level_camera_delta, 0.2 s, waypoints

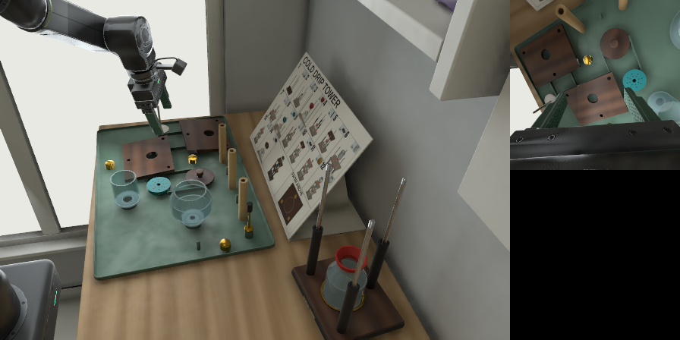R -210 560 899, 17 97 17, -7 18 -98, 85. Base. Camera 734, 2 62 78, 100 -3 0

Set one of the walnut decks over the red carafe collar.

R464527538488479498500 B500500500
